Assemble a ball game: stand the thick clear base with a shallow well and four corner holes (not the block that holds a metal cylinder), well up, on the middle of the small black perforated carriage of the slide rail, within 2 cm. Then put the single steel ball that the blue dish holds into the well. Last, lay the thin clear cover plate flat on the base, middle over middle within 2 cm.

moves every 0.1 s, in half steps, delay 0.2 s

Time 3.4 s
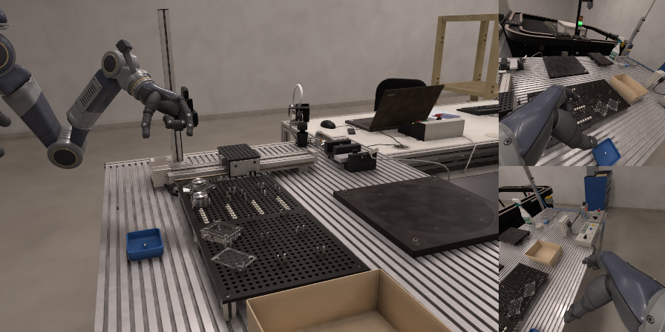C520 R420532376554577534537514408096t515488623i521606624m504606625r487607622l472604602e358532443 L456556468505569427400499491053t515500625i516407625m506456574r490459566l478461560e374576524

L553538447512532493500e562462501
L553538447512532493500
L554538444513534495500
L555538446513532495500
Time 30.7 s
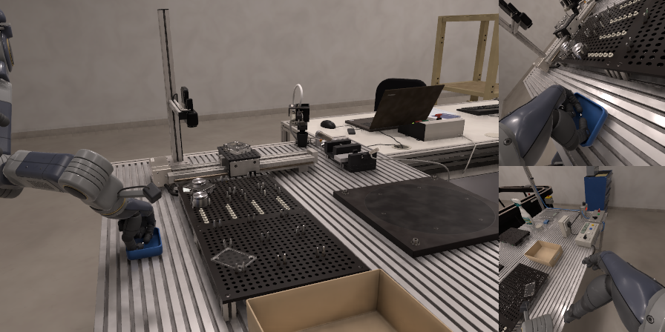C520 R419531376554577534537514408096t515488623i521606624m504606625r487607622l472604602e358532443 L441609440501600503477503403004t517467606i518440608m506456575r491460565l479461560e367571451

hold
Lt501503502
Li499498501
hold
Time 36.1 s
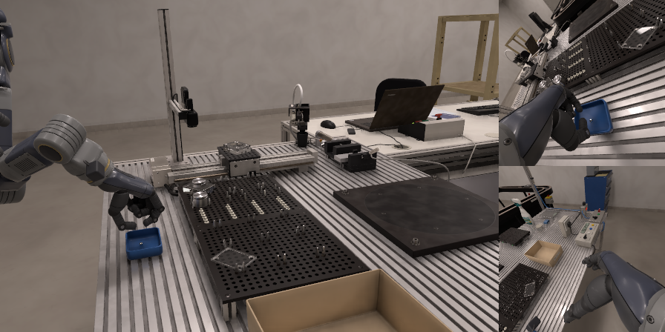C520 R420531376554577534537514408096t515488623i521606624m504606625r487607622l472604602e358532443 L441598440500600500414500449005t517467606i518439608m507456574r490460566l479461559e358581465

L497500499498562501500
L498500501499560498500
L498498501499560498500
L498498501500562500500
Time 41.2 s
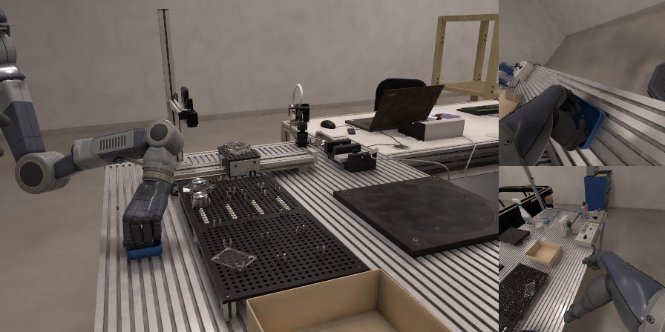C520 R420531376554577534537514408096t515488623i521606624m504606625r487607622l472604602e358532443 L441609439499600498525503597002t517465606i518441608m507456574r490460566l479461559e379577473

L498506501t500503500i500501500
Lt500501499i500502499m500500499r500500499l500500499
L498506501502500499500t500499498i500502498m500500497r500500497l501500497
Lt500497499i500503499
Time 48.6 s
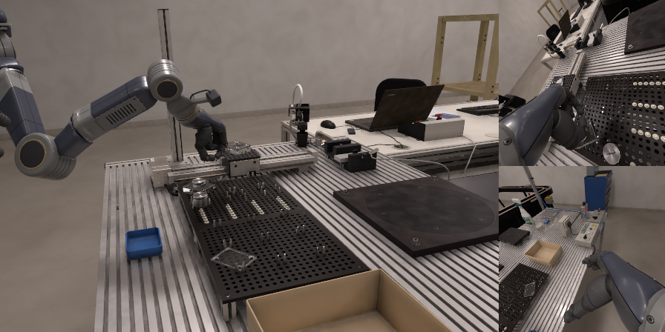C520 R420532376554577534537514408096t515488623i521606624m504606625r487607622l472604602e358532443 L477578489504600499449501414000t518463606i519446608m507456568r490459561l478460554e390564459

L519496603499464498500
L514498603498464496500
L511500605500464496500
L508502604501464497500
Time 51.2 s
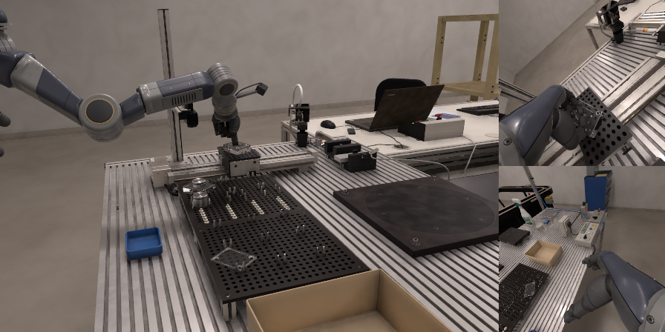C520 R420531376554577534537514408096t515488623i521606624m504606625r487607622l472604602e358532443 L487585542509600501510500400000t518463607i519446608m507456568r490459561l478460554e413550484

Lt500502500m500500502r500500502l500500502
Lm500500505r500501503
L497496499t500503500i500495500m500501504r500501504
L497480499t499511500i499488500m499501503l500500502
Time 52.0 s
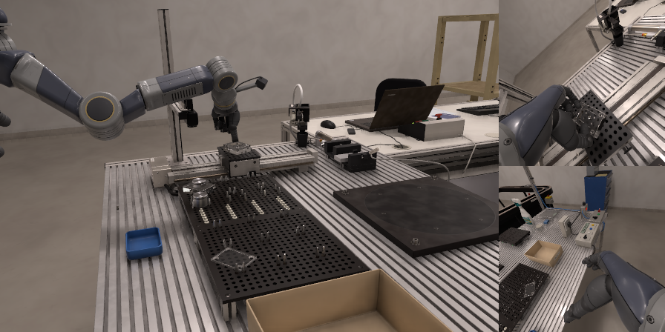C520 R420531376554577534537514408096t515488623i521606624m504606625r487607622l472604602e358532443 L487580541509600501508500400025t516481608i516425610m506457574r490460565l478460558e414548484

L504490435496534493500
L504498427497536495500i500500501
L506498426496536493500
L506498426496536493500
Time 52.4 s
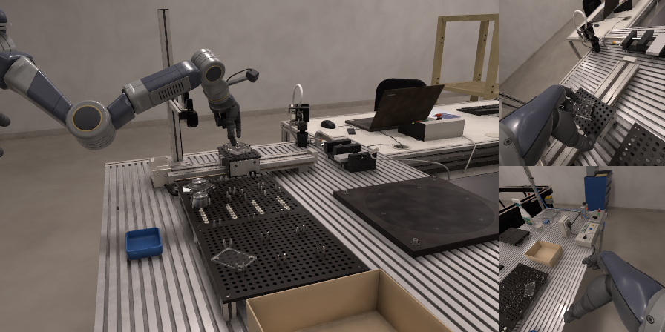C520 R420531376554577534537514408096t515488623i521606624m504606625r487607622l472604602e358532443 L488576529513599495483498401047t515495623i515411624m506457574r490460566l479461560e410552476

L506498426496534493500
L506498426496534493500
L505498425496536493500
L504498426496536493500
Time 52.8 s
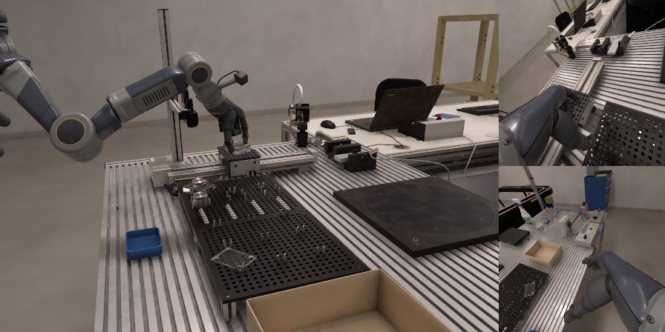C520 R420531376554577534537514408096t515488623i521606624m504606625r487607622l472604602e358532443 L491576512516598489457497410047t515495623i515411624m506457574r491460566l479461560e404557469

L504498427496536493500
L504500427496536493500
L504500426496534493500e482506483
L502500427496534493500
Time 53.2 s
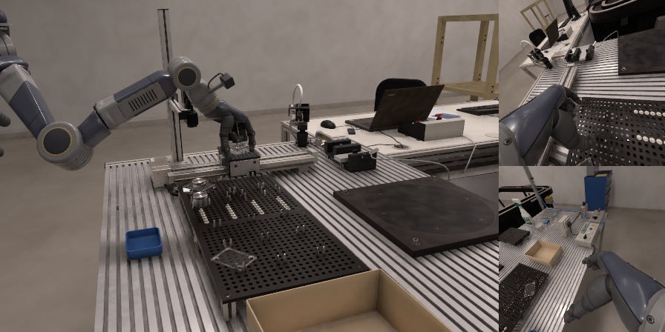C520 R420531376554577534537514408096t515488623i521606624m504606625r487607622l472604602e358532443 L492576496517597482433498426047t515495623i515411624m506457574r491460566l479461560e398560465

L502500427496536493500
L500502428494536497500
L500502428492536498500
L502502427492536498500
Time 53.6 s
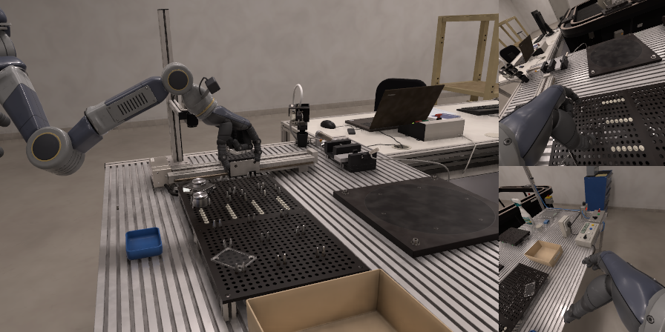C520 R420531376554577534537514408096t515488623i521606624m504606625r487607622l472604602e358532443 L493576479516595475416500446047t515495623i515411624m506457574r491460566l479461560e394562462

L502504427493534499500
L500504428493534499500
L497504427491536500500
L497504427491536500500
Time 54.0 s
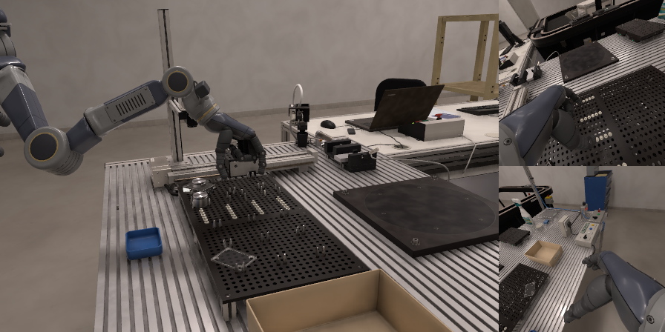C520 R420531376554577534537514408096t515488623i521606624m504606625r487607622l472604602e358532443 L494578462508594466404498471047t515495623i515411624m506457574r491460566l479461560e394562461

L497506427491534500500
L497506427493534499500
L497506427492536498500
L497506427491536500500
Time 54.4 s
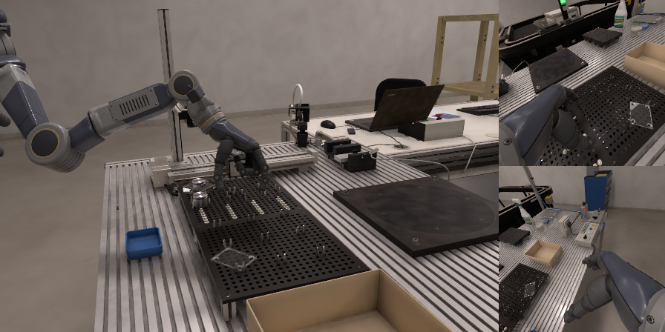C520 R420531376554577534537514408096t515488623i521606624m504606625r487607622l472604602e358532443 L493579445497592460400497499047t515495623i515411624m506457574r491460566l479461560e396560460

L497506427491534500500
L497506427492534498500
L496506428493534499500
L496510437493534499500
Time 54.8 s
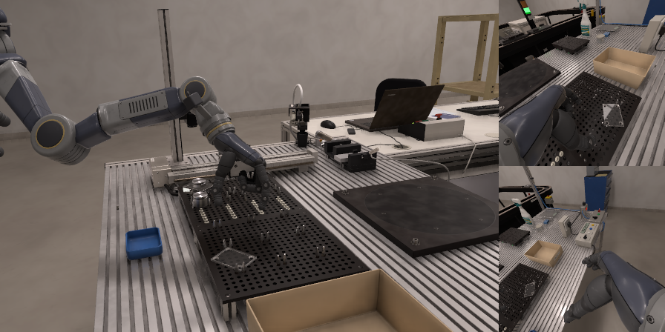C520 R420531376554577534537514408096t515488623i521606624m504606625r487607622l472604602e358532443 L493581429486589457404498526047t515495623i515411624m506457574r491460566l479461560e399555460

L497516447493530499500
L497522468496518500500
L498526488497506499500
L496518497
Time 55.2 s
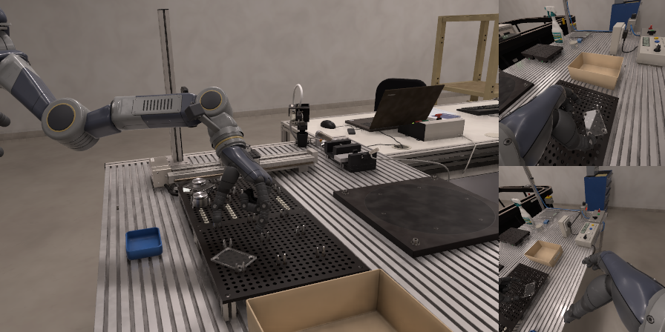C520 R420531376554577534537514408096t515488623i521606624m504606625r487607622l472604602e358532443 L492584415475587457413499549047t515495623i515411624m506457574r491460566l479461560e406548461

L496504500
hold
hold
hold
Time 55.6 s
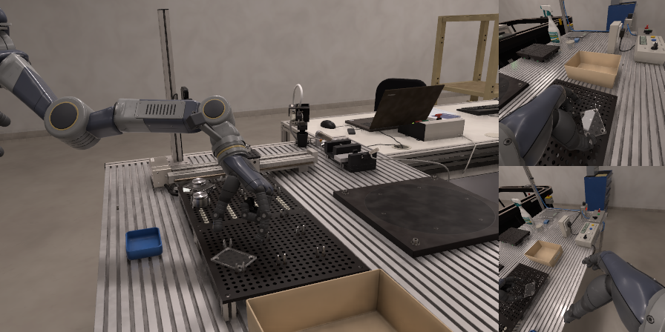C520 R420531376554577534537514408096t515488623i521606624m504606625r487607622l472604602e358532443 L492587415475587457413500550047t515495623i515411624m506457574r491460566l479461560e407547462

hold
hold
L496500502
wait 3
L494510492
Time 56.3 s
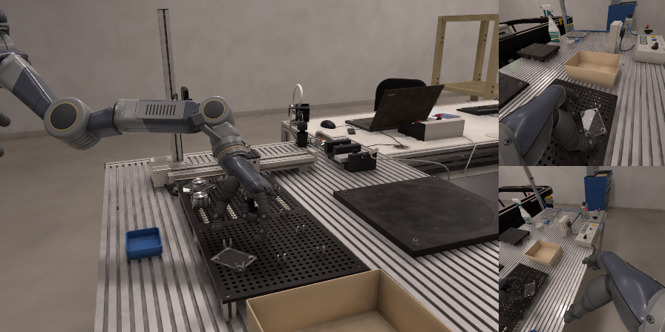C520 R420531376554577534537514408096t515488623i521606624m504606625r487607622l472604602e358532443 L492588415475587457413500550047t515495623i515411624m506457574r491460566l479461560e407547462

L490524485500502500500
L487530484
L489526488
L490520490
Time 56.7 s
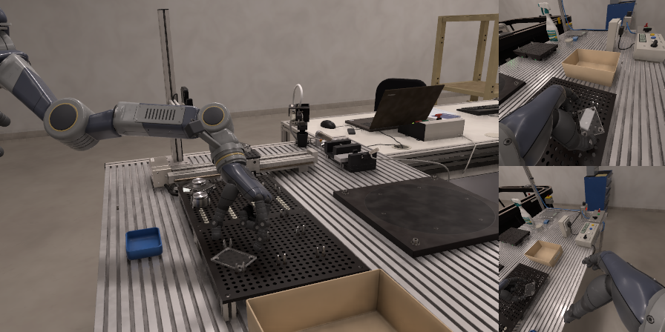C520 R420531376554577534537514408096t515488623i521606624m504606625r487607622l472604602e358532443 L491591413474587457414500551047t515495623i515411624m506457574r491460566l479461560e406548462

L494514492
L494508497
hold
hold
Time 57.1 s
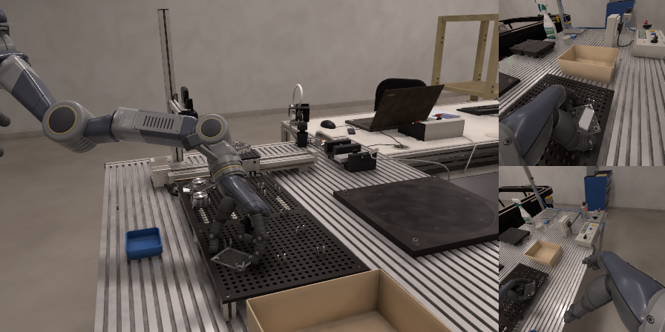C520 R420531376554577534537514408096t515488623i521606624m504606625r487607622l472604602e358532443 L490596411474586457414500551047t516495623i515411624m506457574r491460566l479461560e405549462

hold
L497502499t499497495i500508488
L497506499t500490487i501512483
L496506497t500489489i501507493
L496504497t499493500i501502505m500500499r500500499l500500498
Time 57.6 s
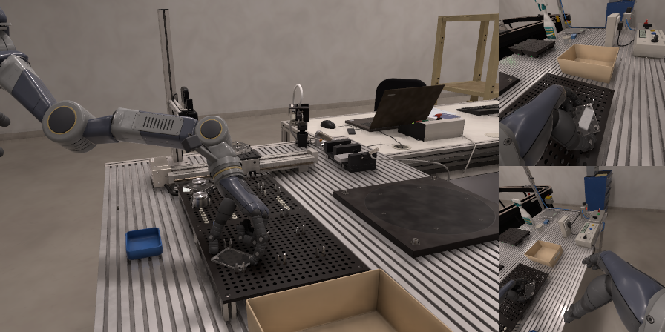C520 R420531376554577534537514408096t515488623i521606624m504606625r487607622l472604602e358532443 L490597411474587457414500551041t516493621i515416618m506457574r491460566l479461560e405549462

L494504497t500490499i501508499m500500497r500500497l500500497
L491508496t500487495i501512494
L493512495t500487492m500500497r500500497l501500497
L497506495t501486491i502508494m500500497r500500497
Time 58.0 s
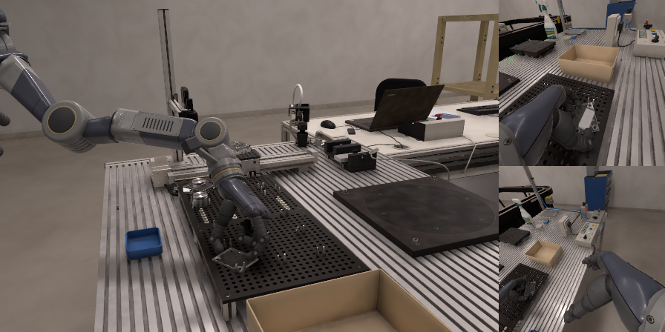C520 R419531376554577534537514408096t515488623i521606624m504606625r487607622l472604602e358532443 L489598411475587457414500551025t516483613i517429611m506456572r491460563l479461557e405550462

Lt500502495i499490499m500500503r500500502l500500502
R499500498 Lt502503496r499499504l500500502
Lt502504497
Lr500500502l500500502
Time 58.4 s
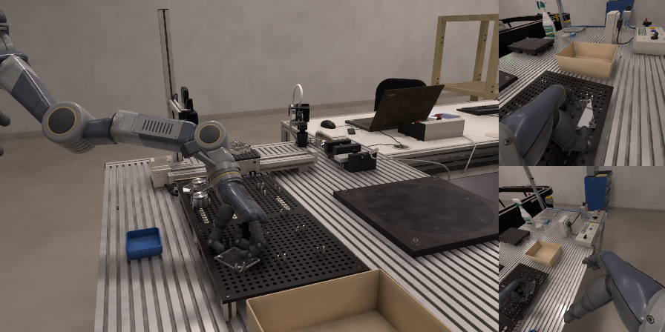C520 R420531376554577534537514408096t515488623i521606624m504606625r487607622l472604602e358532443 L489599411474587457414500551025t515483607i517429607m506457572r491460563l479461557e405550462

L496498500t501501498i499497500
R497500499 Li499497501
L497498499t501501498
hold
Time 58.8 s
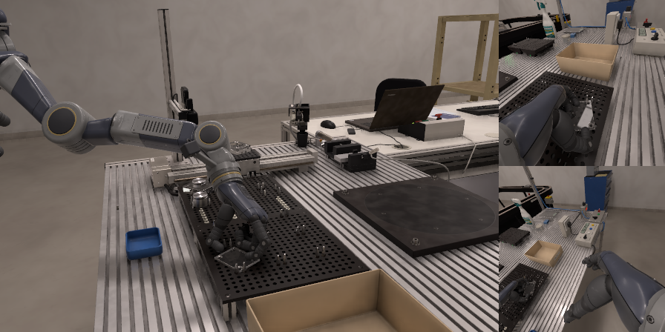C520 R420531376554577534537514408096t515488623i521606624m504606625r487607622l472604602e358532443 L489599410475587457414500551029t516484607i516422607m506456574r490460566l479461559e405550462

R497498499
Lt500502500i500498500
L497488499t498507509i498488513
L497470499t499511516i499484519
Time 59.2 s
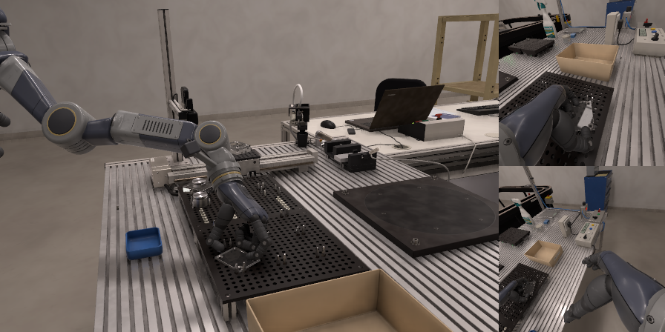C520 R420531376554577534537514408096t515488623i521606624m504606625r487607622l472604602e358532443 L490599410475587457414500551029t517483606i516422608m506456574r490460566l479461559e405550462

L496466500502492499500t499511515i500491516
L493480499504478498500t500507509
L493484499504468498500t501503503i501503500
L493486499503466496500t501501501
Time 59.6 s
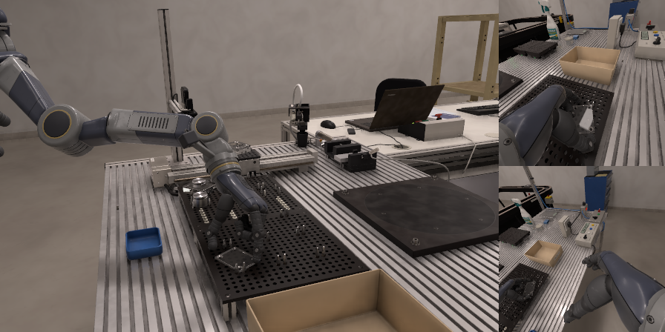C520 R420531376554577534537514408096t515488623i521606624m504606625r487607622l472604602e358532443 L490594410477587456411500546048t516495623i515407626m506456574r490460566l479461559e403551460

L493486499503464496500t500501500
L496488500503464496500t499501500
L496490500504464495500
L495492498505464497500
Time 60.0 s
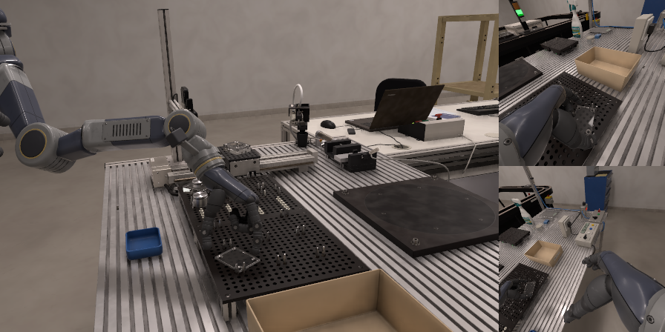C520 R420531376554577534537514408096t515488623i521606624m504606625r487607622l472604602e358532443 L489591410492588454402501520049t516497624i515409626m506456574r490460566l479461559e393558456

L496490497505464497500t499500500
L497488499504464495500
L498490501503464496500
L499496503504464498500
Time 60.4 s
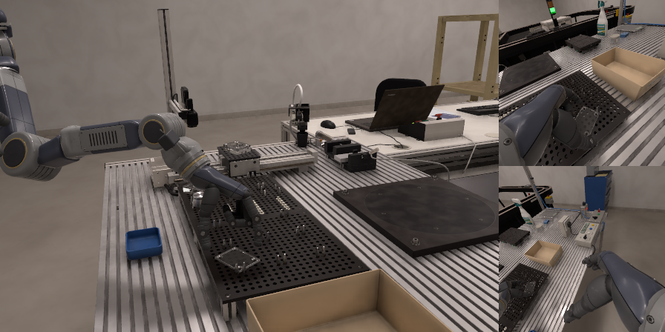C520 R420531376554577534537514408096t515488623i521606624m504606625r487607622l472604602e358532443 L489589410507590457400504493050t515497625i515409626m506456574r490460566l479461559e386562452

L501506502504472498500
L501524502501484497500
L498532501502492499500
L498528501
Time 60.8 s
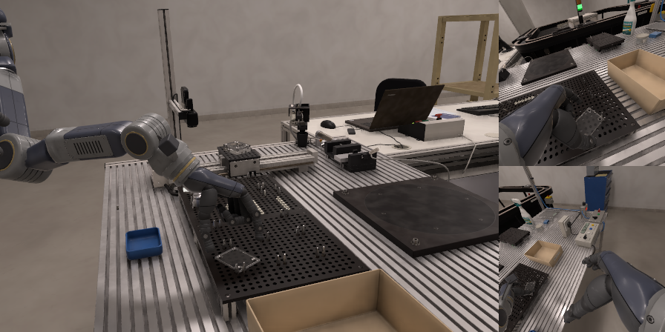C520 R420531376554577534537514408096t515488623i521606624m504606625r487607622l472604602e358532443 L491591411519590461405506469050t515497624i515409626m506456574r490460566l479461559e383562450

L500516504
L505506509
L509502513
L514502518
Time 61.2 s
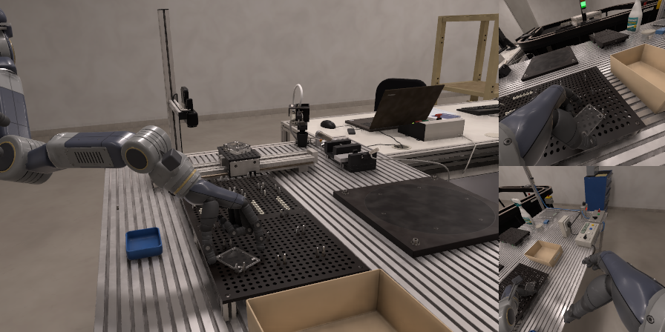C520 R420531376554577534537514408096t515488623i521606624m504606625r487607622l472604602e358532443 L491595411519591462406507468051t516499624i515409626m506456574r490460566l479461559e383563450

L515502519
L514502518t498498500
L516498517499500498500
L517496516t497496500
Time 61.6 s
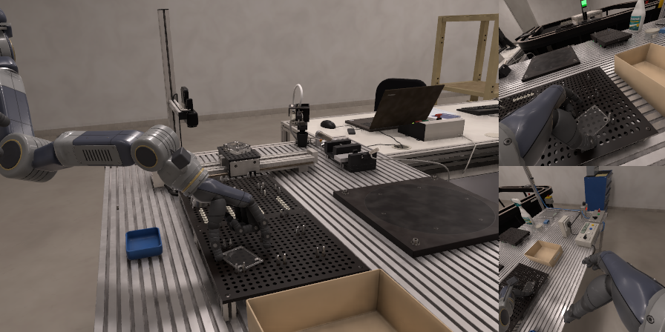C520 R420531376554577534537514408096t515488623i521606624m504606625r487607622l472604602e358532443 L494596415519591462405506468052t517499624i515409626m506456574r490460566l479461559e385562451

L517494516t495492501
L518494517t494489501
L516490517t494485501
L510486515t493481501e504492495
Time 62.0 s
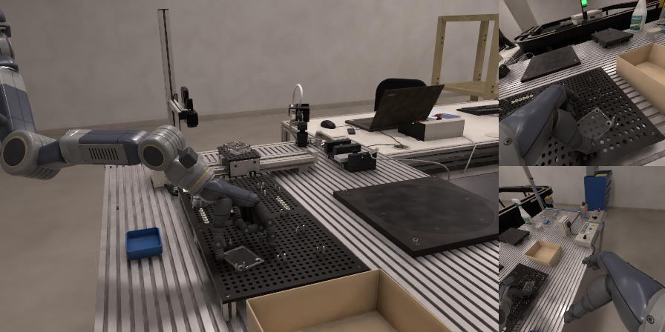C520 R419531375554577534537514408096t515488623i521606624m504606625r487607622l472604602e358532443 L497596416518591462405506468061t519508623i515409626m506456574r490460566l479461559e387561452

L508478514t492478501
L508472514t491476501
L503480510t496488500
L496492497t502505500
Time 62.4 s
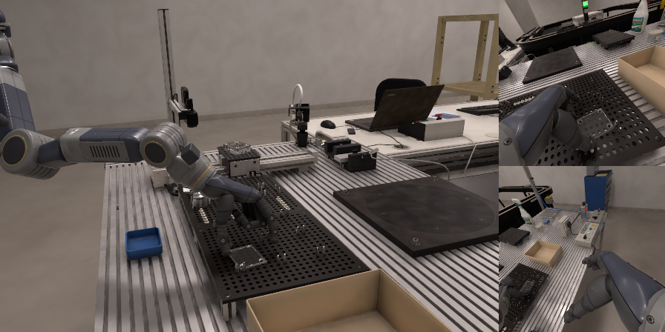C520 R420531376554577534537514408096t515488623i521606624m504606625r487607622l472604602e358532443 L498594418520590462406507467047t513494624i515409626m506456574r490460566l479461559e387560451

R495500498 Lt504509500
R494500497 Lt503508500
Lt502504500
R498498501
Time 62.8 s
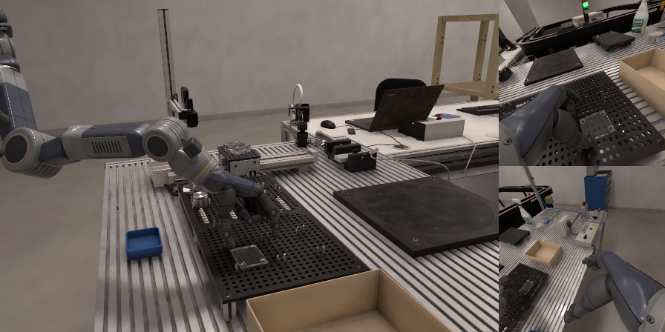C520 R419532376554577534537514408096t515488623i521606624m504606625r487607622l472604602e358532443 L498592418519591462406507468048t514496624i515409626m506456574r490460566l479461559e388560451

hold
L499498503
hold
hold
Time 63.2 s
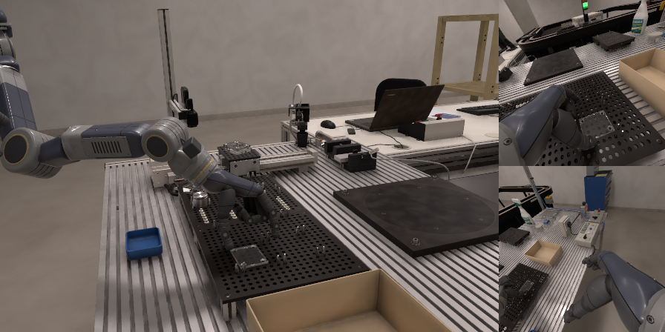C520 R420531376554577534537514408096t515488623i521606624m504606625r487607622l472604602e358532443 L498592418519590462406507468050t515497624i515409626m506456574r490460566l479461559e388560451

L497498499
L496500493496498500500t500496496i499506492
L494502485492496502500t500494492i500510486
L492506481490494503500i500504492
L491506480489492501500t500497493i500502493
L491508480489492501500t500497497i500501500
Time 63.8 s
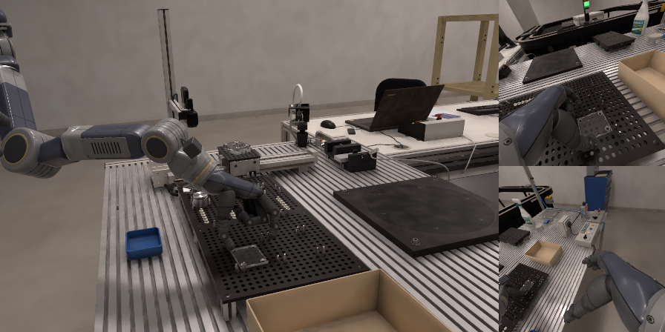C520 R420531376554577534537514408096t515488623i521606624m504606625r487607622l472604602e358532443 L498593416519589460406505466041t515493621i515417619m506456574r490460566l479461559e388559451

L493512483490494503500t500494499i500506498m500500499r500500499l500500499
L494514489t500498498i500501500m500500501r499500500l501500500
L496516497t500496499i500503499m500500499r500500499l500500499
L497516499t500494499i501505499m500500497r500500497l500500498
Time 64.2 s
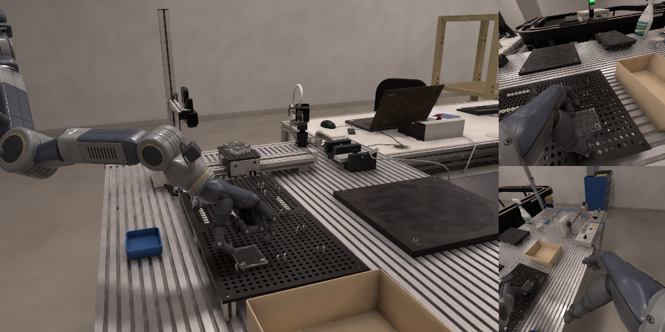C520 R420531376554577534537514408096t515488623i521606624m504606625r487607622l472604602e358532443 L497595411520586454408500461035t515488615i515420614m506456574r490460566l479461559e387559450

L498514501t500501497i500498499m500500501r500500501l500500501
L498512501t500502500i500498500m500500501r500500501l500500501
L496514502t499505498i500495500m500500502r500500502
L496512500500500500500t498505499
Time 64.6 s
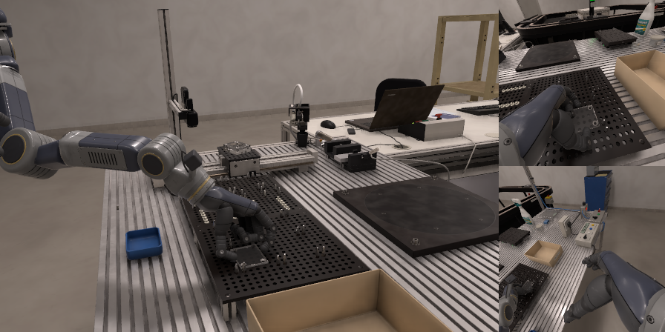C520 R420531376554577534537514408096t515488623i521606624m504606625r487607622l472604602e358532443 L497598411520586453408500461028t516484613i516424612m506457572r490460564l479461558e387560451

Lt497505498i499497500
L496512500i499496500
R499500498 Lt497503500
Lt499496497i500501497
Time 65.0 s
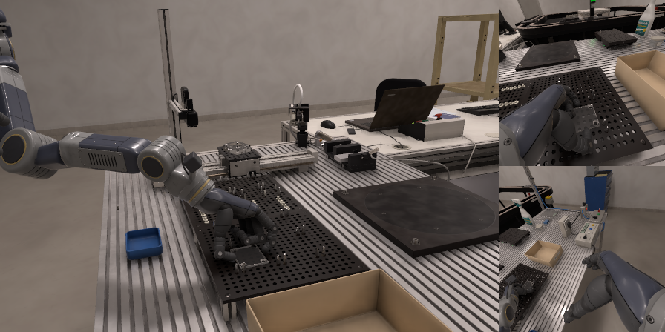C520 R419531376554577534537514408096t515488623i521606624m504606625r487607622l472604602e358532443 L497599411521585453408501460034t516488610i516421611m506457574r490460566l478461559e387560451

Lt500494497i500504497
Lt500494497
Lt500495499i500504499
L496504502t500499500i500501500
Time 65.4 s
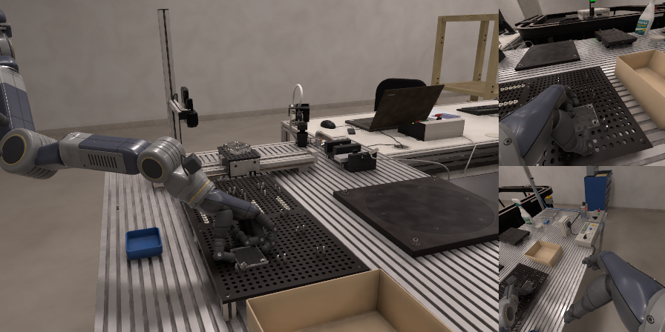C520 R420532376554577534537514408096t515488623i521606624m504606625r487607622l472604602e358532443 L497600411521586453408500461031t516485607i516422608m506457574r490460566l478461559e387560451

Lt500497499i501504499m500500499r500500499l500500499
Lt500496499m500500497r500500497l501500497
Li500505499
Lt499496499m500500497r500500497l501499497
Lm500500497r500500497l501500498
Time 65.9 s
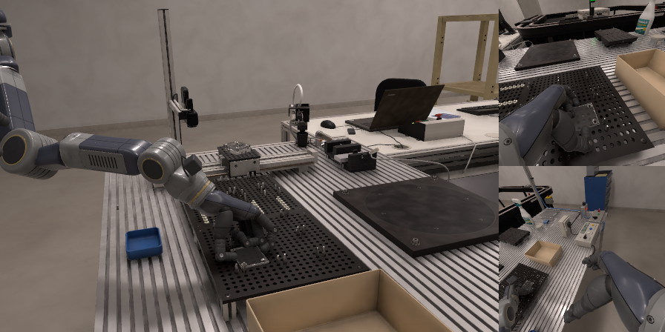C520 R419531376554577534537514408096t515488623i521606624m504606625r487607622l472604602e358532443 L497600411521586453408500461028t517482607i517423607m506456573r490460565l479461558e387560451

Lm500500497l500500498
Lm501500497r500500497l500500498
L496500502
L496498502m500500497r500499498l500499498
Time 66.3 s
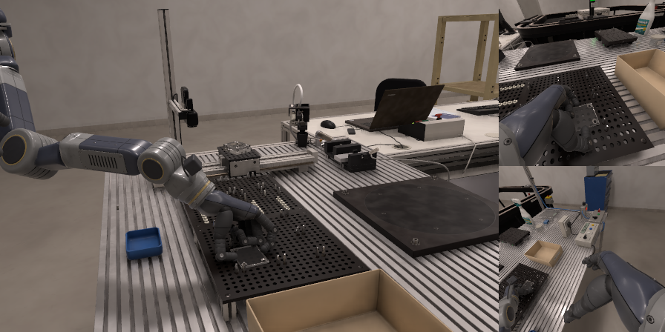C520 R420531376554577534537514408096t515488623i521606624m504606625r487607622l472604602e358532443 L497600411521586453408500461028t517482607i516423607m506456568r490460561l479461555e387560451

L496496502
L498492501
L497488499m500499499r499499499l500499499
L497486499
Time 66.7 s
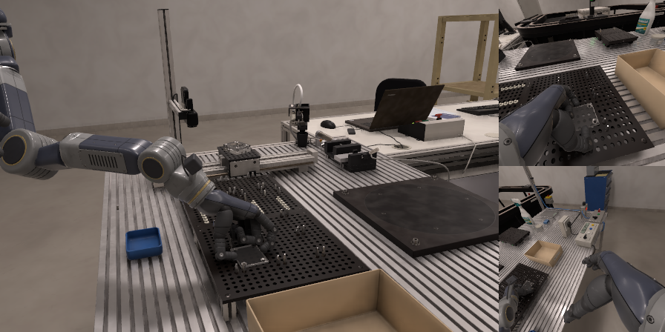C520 R420532376554577534537514408096t515488623i521606624m504606625r487607622l472604602e358532443 L497600411520586453408500461028t517482607i516423608m506456565r491459559l479460553e387560451

L497482499
L498476501
L498470501
L497468499
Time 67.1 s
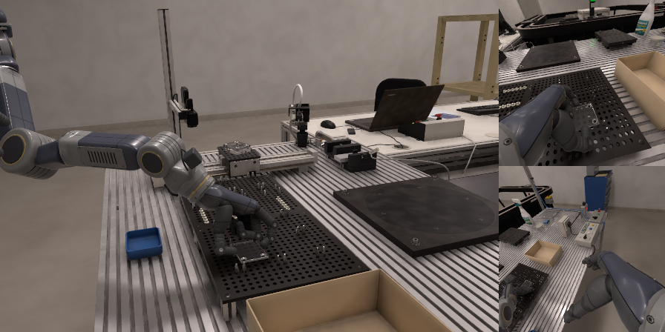C520 R420531376554577534537514408096t515488623i521606624m504606625r487607622l472604602e358532443 L497596411520586453408500461028t517482607i516423608m506455564r490459558l478459552e387560450

L497472499
L498480501
L498488501
L498494501
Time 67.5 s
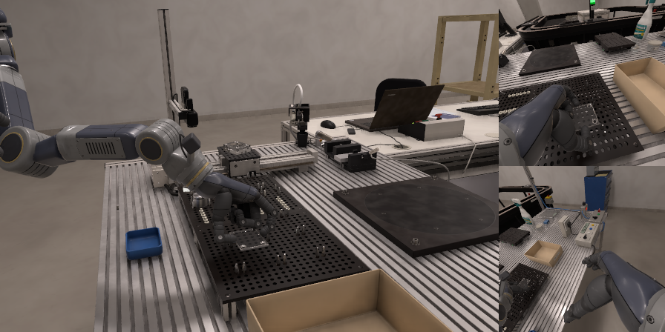C520 R420531376554577534537514408096t515488623i521606624m504606625r487607622l472604602e358532443 L497591411520586453408500461028t517482607i516423608m506455564r490459558l478459552e387559449

hold
hold
L497484504500496500500
L498470510500492500500
L501470531500482500500
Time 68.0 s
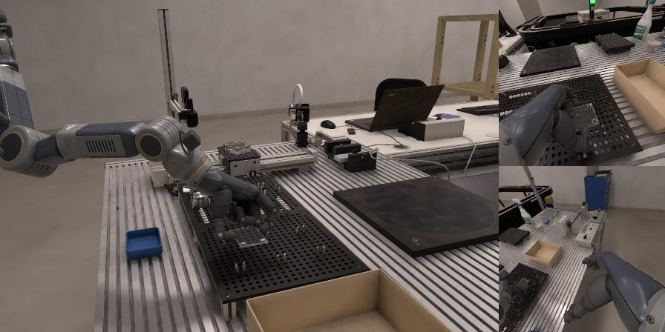C520 R420531376554577534537514408096t515488623i521606624m504606625r487607622l472604602e358532443 L497590411520586453408500461028t517482607i516423608m506455564r490459558l478459552e387558449

L504476554500472500500
L506482571500468500500
L509486581500466500500
L510488583500464500500
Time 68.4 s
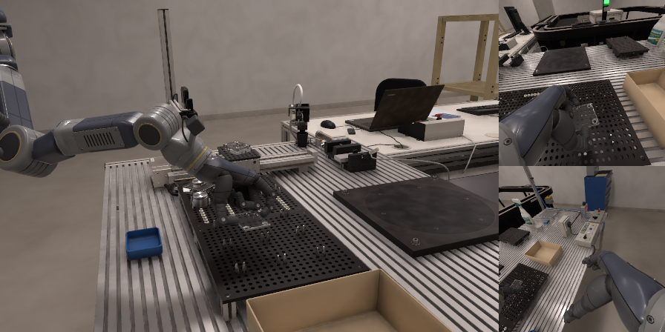C520 R420531376554577534537514408096t515488623i521606624m504606625r487607622l472604602e358532443 L498584418526586456414500448028t517482607i516423608m506455564r490459558l478459552e387558449

L510488583500464500500e510492502
L510486583500464500500
L510486583502464499500
L508488584503464501500
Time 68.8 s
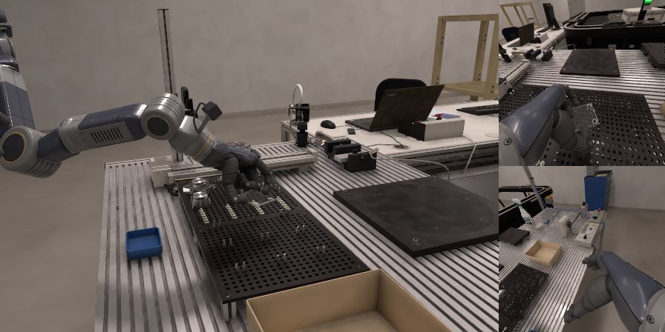C520 R420531376554577534537514408096t515488623i521606624m504606625r487607622l472604602e358532443 L501582437537586464431499427028t517482607i516423608m506455564r490459558l478459552e388558450

L506488583500464500500
L503488582500464500500
L500488581500464500500
L497490581502464499500
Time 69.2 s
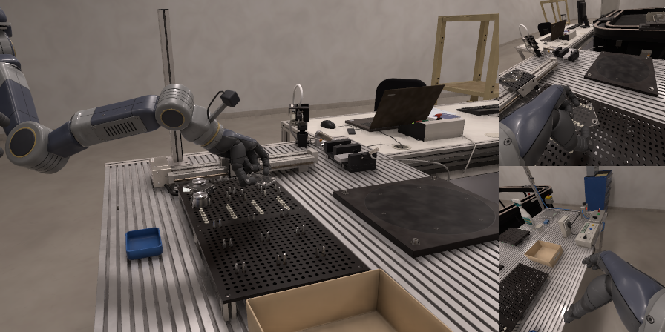C520 R420531376554577534537514408096t515488623i521606624m504606625r487607622l472604602e358532443 L504579456546586476454499411028t517482607i516423608m506455564r490459558l478459552e391557452

L496492582502464499500
L495492580500466500500
L491492582500466500500
L487492582501464502500
